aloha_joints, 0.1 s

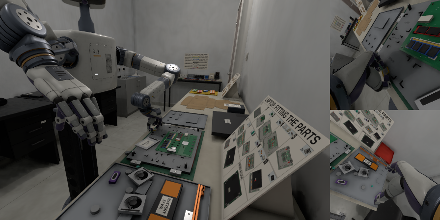R joints -4 146 -33 128 32 1 102, 413 -428 230, 0 0 -100, 100 0 0, 96, tips 15 -12 123, 21 106 124, 4 106 125, -13 107 122, -28 104 102. L joints 74 14 -113 111 69 -111 173, 360 99 -1, -12 6 -99, -32 -95 -2, 17, tips 17 -25 106, 17 -70 108, 6 -43 74, -10 -41 66, -21 -39 60. Torso joints 708. Base. Camera 693 -665 380, -32 90 -30, 94 34 3
[1.299, 0.245, -1.964, 1.934, 1.198, -1.936, 3.015, 0.18, 0.017, -0.025, 0.106, 0.017, -0.070, 0.108, 0.006, -0.043, 0.074, -0.010, -0.041, 0.066, -0.021, -0.039, 0.060, -0.067, 2.556, -0.584, 2.237, 0.555, 0.020, 1.785, 1.00, 0.015, -0.012, 0.123, 0.021, 0.106, 0.124, 0.004, 0.106, 0.125, -0.013, 0.107, 0.122, -0.028, 0.104, 0.102, 0.708, 0.000, 0.000, 0.000]

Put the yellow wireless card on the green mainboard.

[1.298, 0.248, -1.965, 1.932, 1.196, -1.933, 3.011, 0.18, 0.017, -0.025, 0.106, 0.017, -0.069, 0.108, 0.006, -0.043, 0.074, -0.010, -0.041, 0.067, -0.021, -0.039, 0.060, -0.066, 2.557, -0.584, 2.238, 0.555, 0.020, 1.785, 1.00, 0.015, -0.012, 0.123, 0.021, 0.106, 0.124, 0.004, 0.106, 0.125, -0.013, 0.107, 0.122, -0.028, 0.104, 0.102, 0.709, 0.000, 0.000, 0.000]
